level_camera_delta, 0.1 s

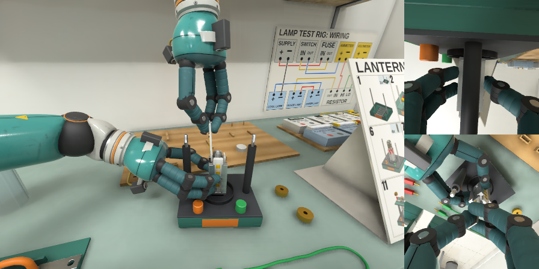R 7 90 243, 8 98 -16, 65 7 76, 0, tips 0 -4 145, 12 4 145, -12 5 145. L 13 189 241, 94 34 -1, 0 0 100, 25, tips 0 21 145, 12 -22 147, -12 -21 147. Base. Head -16 24. Camera 1078, 0 41 91, 100 0 0

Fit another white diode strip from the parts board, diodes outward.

R502522499500500500500t500506497i500497499m500492497 L500500500500500500485t500487496i500511497m500510497 E500500
